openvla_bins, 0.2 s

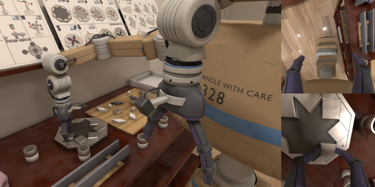R -306 175 783, -2 92 40, 17 40 -90, 36, tips 0 -27 146, 0 26 147. L 63 113 354, -1 92 40, -64 -31 70, 126, tips 0 75 146, 0 -74 147. Base. Camera 1276, 1 -92 -40

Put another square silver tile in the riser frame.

128 129 126 128 128 128 43 128 128 128 128 128 128 128 128 128 128 128 128 255 128 128 128 128 128 128 128 128 128
